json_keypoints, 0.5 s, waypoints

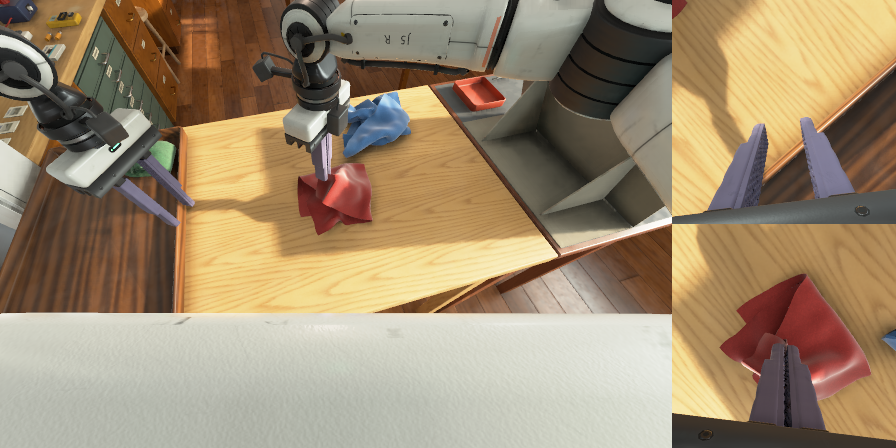R 496 27 100, 0 0 -100, 87 -49 1, 2. L 398 295 107, -6 -17 -98, -95 32 0, 35. Base. Head 0 60. Camera 137 0 506, 50 0 -87, 0 -100 0
{"right": {"points": [495.6, 27.7, 220.1, 486.5, 32.7, 100.1, 505.9, 21.9, 100.2]}, "left": {"points": [404.5, 314.7, 225.0, 371.8, 303.4, 106.8, 423.9, 285.8, 106.9]}, "base": [0.0, 0.0, 0.000], "head": [0.001, 1.046]}

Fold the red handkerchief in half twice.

{"right": {"points": [483.1, -21.2, 261.0, 475.1, -12.6, 140.9, 491.3, -30.7, 141.0]}, "left": {"points": [404.3, 296.3, 226.7, 371.4, 294.9, 107.6, 422.6, 265.7, 108.4]}, "base": [0.0, -0.1, 0.000]}
